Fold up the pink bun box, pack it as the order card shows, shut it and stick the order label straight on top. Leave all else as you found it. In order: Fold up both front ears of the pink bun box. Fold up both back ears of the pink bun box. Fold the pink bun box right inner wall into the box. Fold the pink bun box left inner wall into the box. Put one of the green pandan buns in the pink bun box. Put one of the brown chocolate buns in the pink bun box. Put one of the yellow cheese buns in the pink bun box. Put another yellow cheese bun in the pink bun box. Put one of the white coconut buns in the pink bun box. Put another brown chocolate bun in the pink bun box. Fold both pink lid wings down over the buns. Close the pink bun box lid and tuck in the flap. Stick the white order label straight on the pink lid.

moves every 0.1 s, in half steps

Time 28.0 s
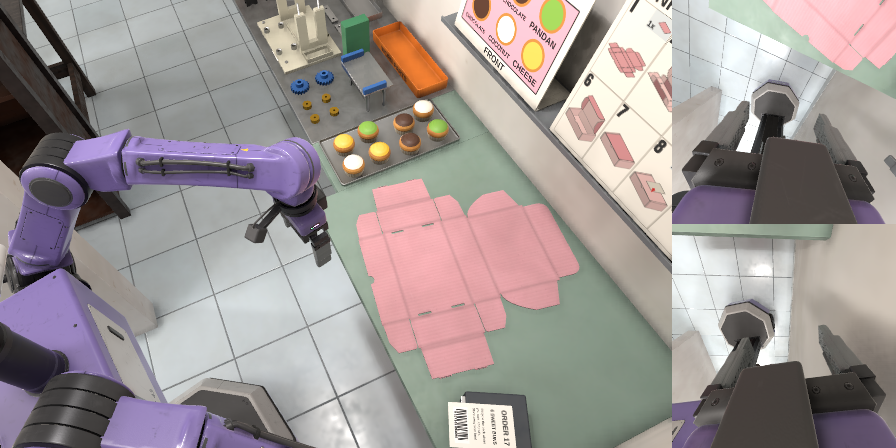C558 R502716254500600500558500419094e428624269 L474692358500600500558500418094e390635360

hold
B501500503
B504500510
B509500521
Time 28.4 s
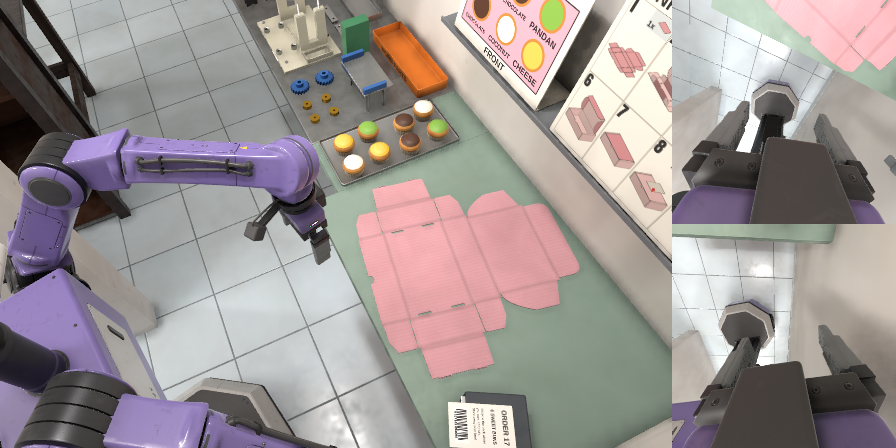C558 R503716256500600500559500420094e429624270 L474692360500600500559500419094e390635360

R501500504 L501502504 B514500532
B518501543
B522501552
R501500504 L498500504 B526501560
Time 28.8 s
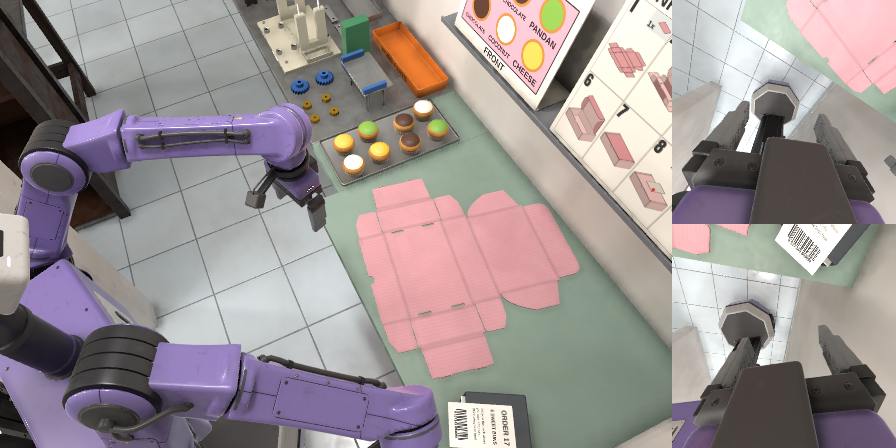C558 R513716279500600500569500428094e436624281 L470692378500600500569500428094e387635367

B529502566
B531502574
L498500504 B533502578
R498498504 B535503580
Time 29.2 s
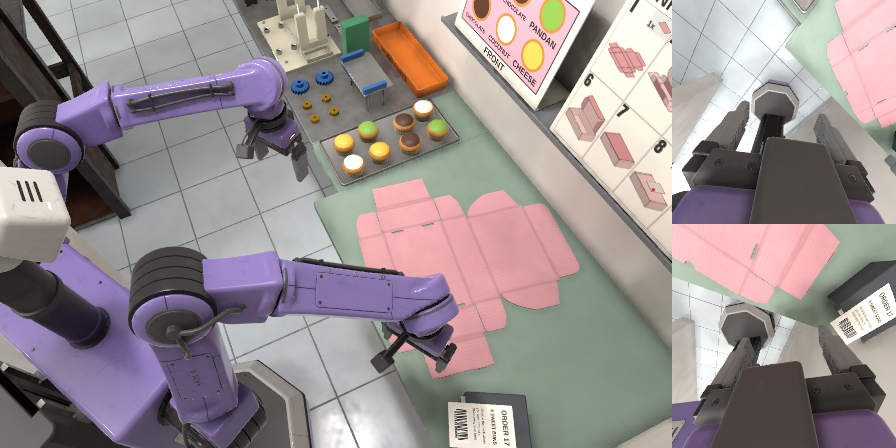C558 R522716319500600500583500444094e446624304 L458692407500600500583500444094e380635377

B536503583
B536503583
B535503581
B534503579
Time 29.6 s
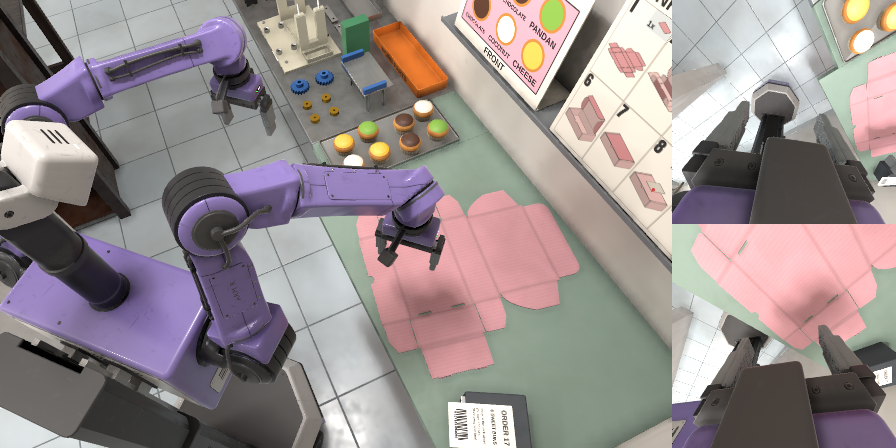C558 R521716365500600500594500466094e451624332 L438692435500600500594500466094e370635387

B533503575
B531502570
R499500498 B527502563
R500500497 B524502556
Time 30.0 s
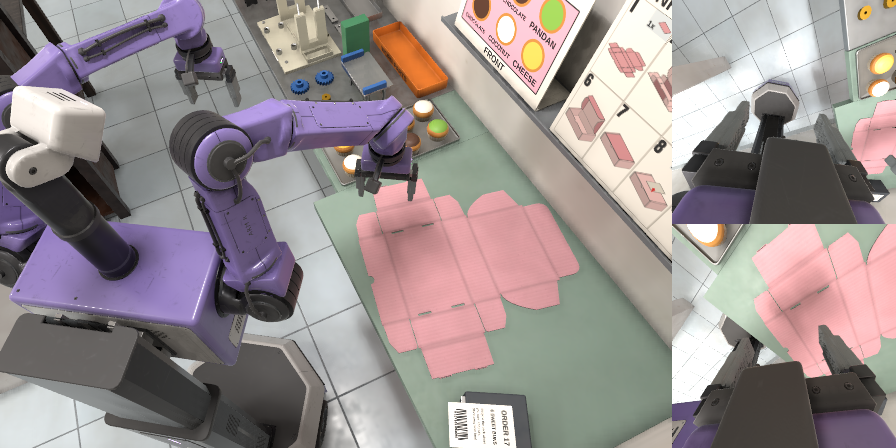C558 R512716402500600500599500486094e450624356 L417693454500600500599500485094e359635393

B520501547
R501498494 L502498496 B516501537
B512501528
B508501518
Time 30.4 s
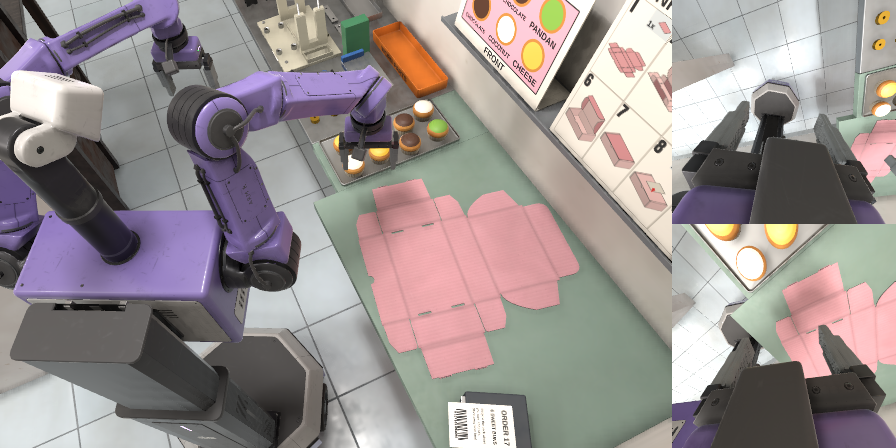C558 R505716420500600500600500496094e447624370 L405692462500600500600500496094e353635396

R502500496 L503500497 B504501506
B506501493
B514500478
R503500500 B524500461
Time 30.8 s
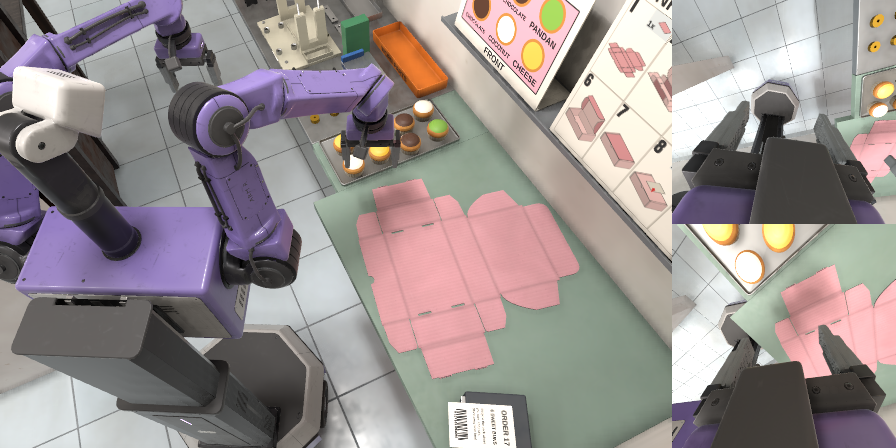C558 R507715419501600500600499493094e448624372 L409692464501600501600500492094e354635400

R504504505 L504504507 B533499447
B541498435
L505502503 B546497426
R503500497 B549497421
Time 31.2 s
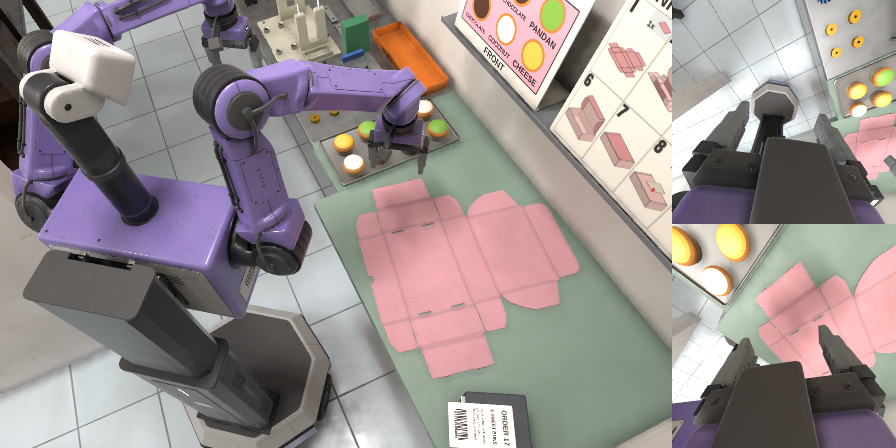C558 R523716416500600500597500475094e455624379 L434692478500600500597500475094e367635422

B551496420
L502498499 B550496422
B546497427
B540497437
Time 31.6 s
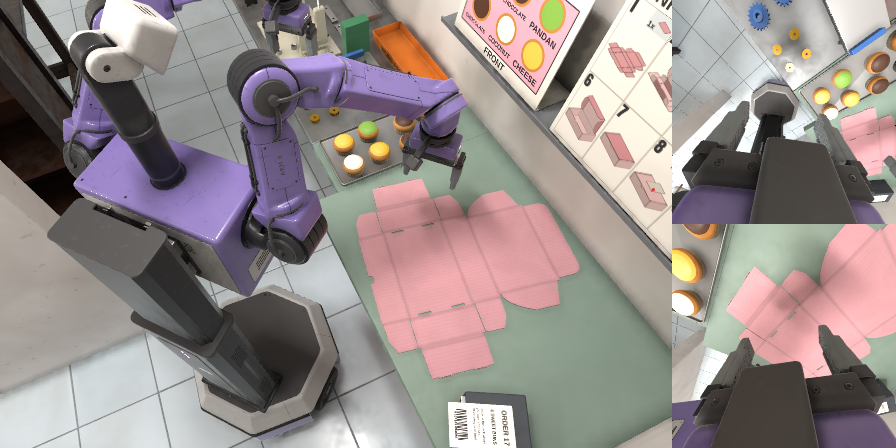C558 R540716407500600500589500455094e465624385 L466693487500600500589500455094e389635446

B533498447
R497498497 L496498495 B525498462
B515499478
B506499491
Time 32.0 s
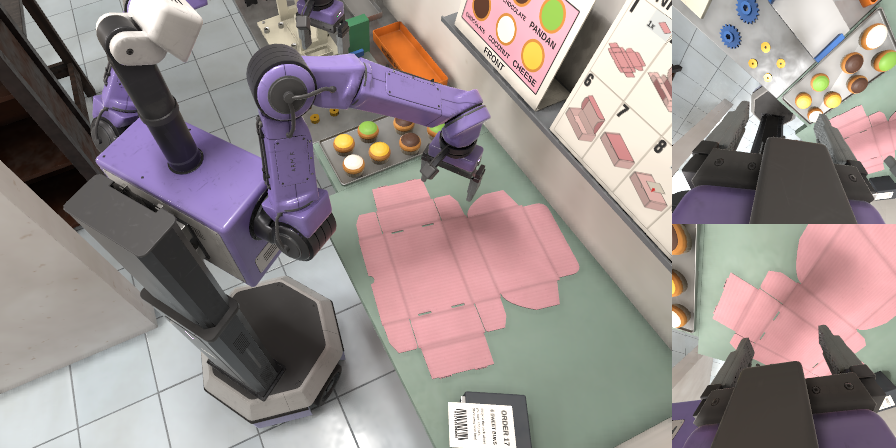C558 R547716401500600500584500446094e472624387 L482693488500600500584500446094e403635457

R496498501 L492498499 B500499494
L493496498 B497499486
B496499474
L503500497 B495499463
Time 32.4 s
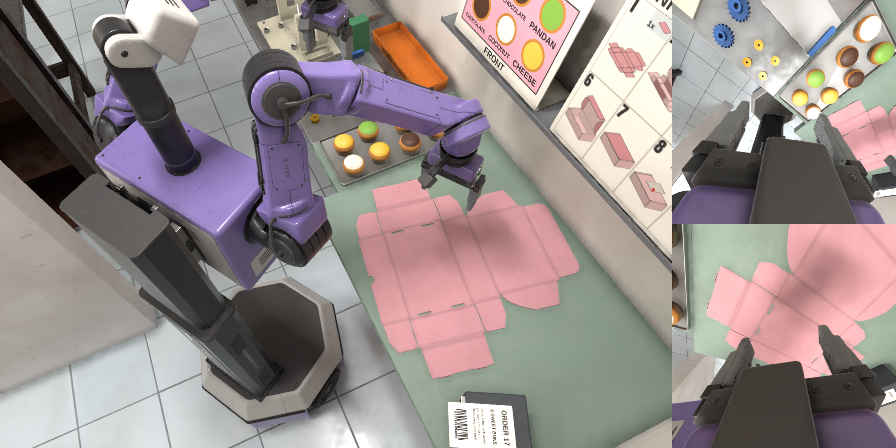C558 R546715393500600500582499442094e471624385 L485692483500600500581500442094e405635457

R503502497 B494499453
R500500497 L503500497 B492499445
B491500437
R496498495 B491500430
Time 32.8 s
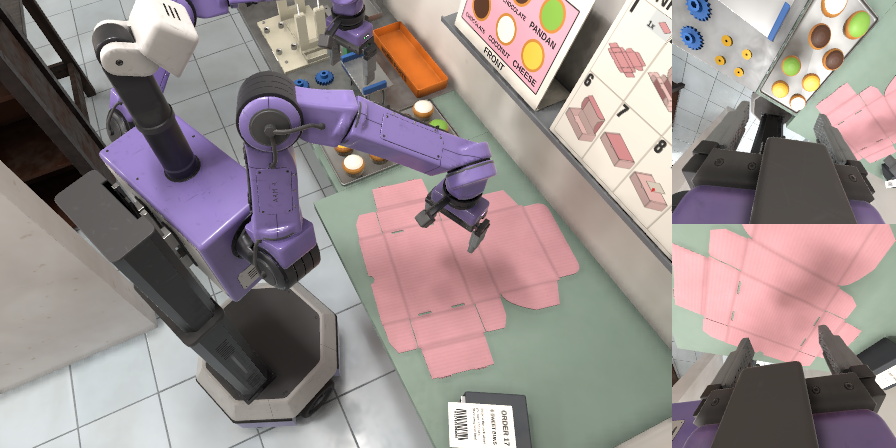C558 R544716368500600500571500430094e469624373 L499692467500600500571500429094e415635455

B491500424
L502500499 B490500421
R502500499 B489500417
B488500415
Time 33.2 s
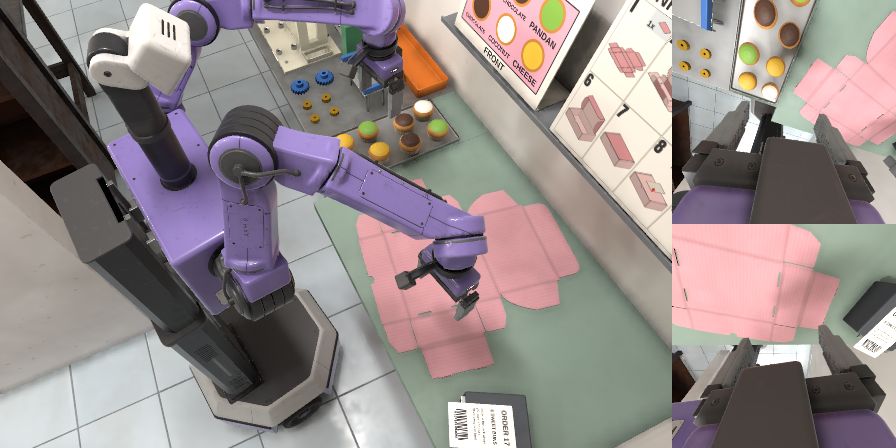C558 R534716335500600500553500415094e462624357 L513692441500600500553500415094e428635449

B488500413
B488500413
B489500415
B490500419
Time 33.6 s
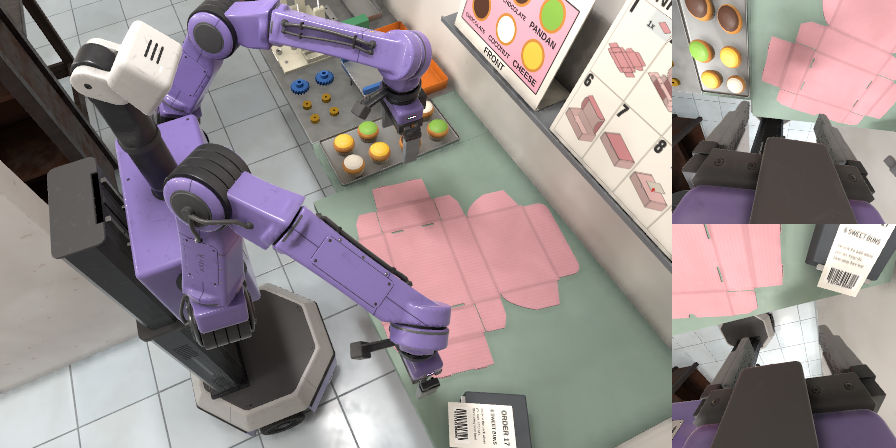C558 R516716303500600500531500405094e451624341 L521692411500600500531500405094e440635439

B490500423
B490500428
B491500435
B492500443
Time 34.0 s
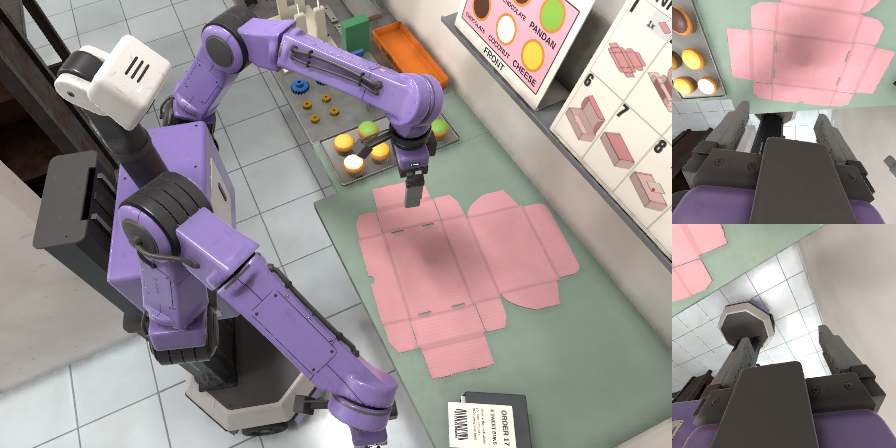C558 R496716281500600500512500401094e440624331 L521692386500600500512500401094e448635429

B493500452
R501500504 B495499462
L501500504 B496499472
R503500503 B497499483
